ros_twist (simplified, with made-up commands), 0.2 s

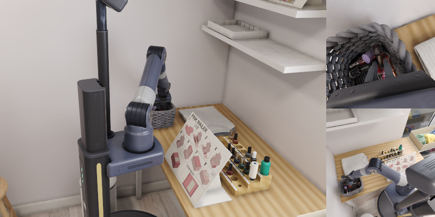R 435 497 78, 17 43 -89, 97 -24 7, 19. Base. Camera -482 -1271 1034, 42 80 -44, 89 -45 4

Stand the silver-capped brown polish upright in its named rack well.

twist: {linear: {x: -0.003, y: -0.003, z: -0.001}, angular: {x: 0.00, y: 0.02, z: 0.00}}
gripper: {position: 0.014}
cmd_vel: {linear: {x: 0.000, y: 0.000}, angular: {z: 0.00}}
